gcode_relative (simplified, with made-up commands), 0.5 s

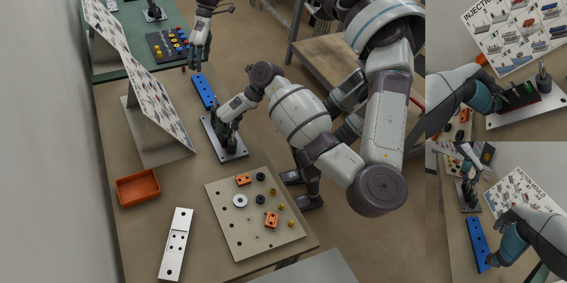R 611 -123 140, 1 -1 -100, 58 82 0, 71, tips 21 12 153, 34 103 155, 9 104 155. L 569 230 77, 0 0 -100, -95 -30 0, 6, tips 21 -44 153, 33 -70 154, 9 -71 154. Base. Camera 756 941 885, -12 -64 -76, -98 18 0

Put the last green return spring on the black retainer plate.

T1 G91 G1 X0.0 Y0.0 Z0.0 A0.0 B0.0 C0.0 S71.3
T2 G91 G1 X-0.2 Y0.0 Z-0.6 A0.0 B0.0 C0.0 S12.2
T2 M100 (thumb) -0.3 7.2 0.9
T2 M100 (index) 0.8 -6.9 0.6
T2 M100 (middle) 0.1 -6.9 0.8
